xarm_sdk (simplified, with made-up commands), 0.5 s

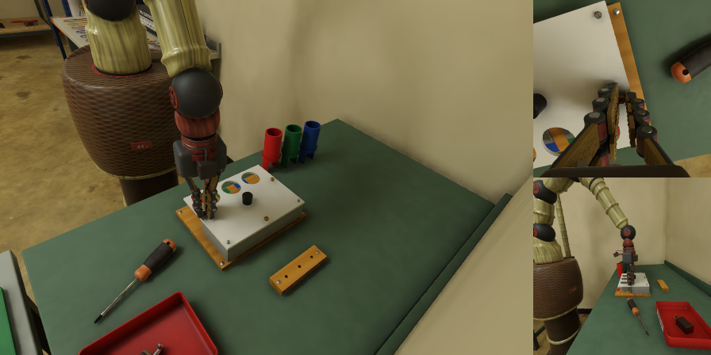R 569 104 85, -1 0 -100, 6 -100 0, 8. Base. Camera 1033 9 581, -68 36 -64, 40 91 9
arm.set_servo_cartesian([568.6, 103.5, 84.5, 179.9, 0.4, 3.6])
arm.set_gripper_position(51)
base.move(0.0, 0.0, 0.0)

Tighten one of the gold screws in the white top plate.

arm.set_servo_cartesian([567.2, 104.1, 84.7, 179.8, 0.0, -64.4])
arm.set_gripper_position(48)
base.move(0.2, -0.1, 0.0)
